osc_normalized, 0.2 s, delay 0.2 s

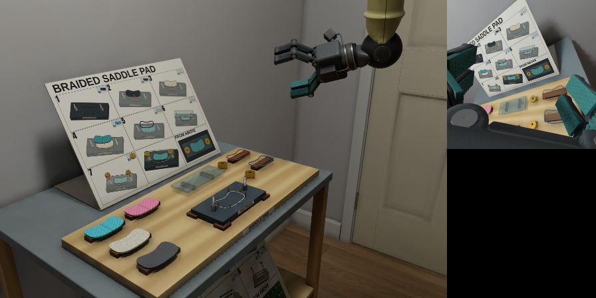R 542 -571 256, 95 8 -31, -20 -59 -78, 112. Camera 262 397 460, 39 -84 -37, -91 -41 0

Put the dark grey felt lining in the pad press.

[0.058, 0.086, -0.113, 0.427, -0.004, -0.285, -1.00]
